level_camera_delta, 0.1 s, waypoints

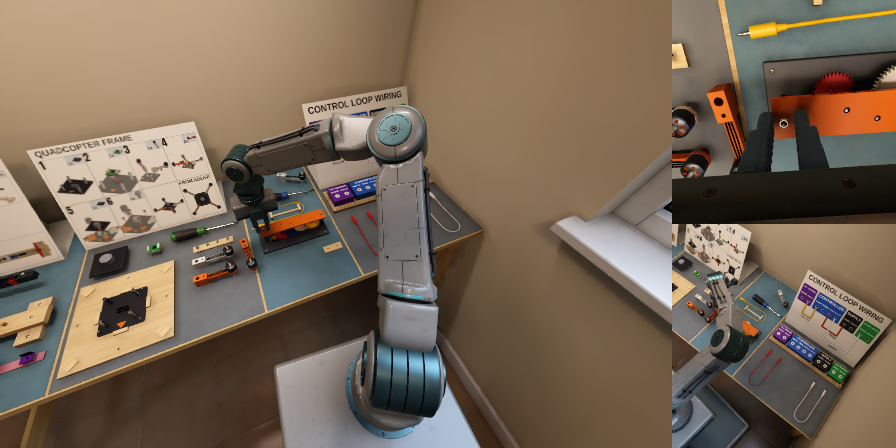R -217 568 490, 0 100 1, 92 0 40, 18. Base. Camera 642, 0 75 66, 100 0 0

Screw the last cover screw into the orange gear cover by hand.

R500500500500501500482 B500500500
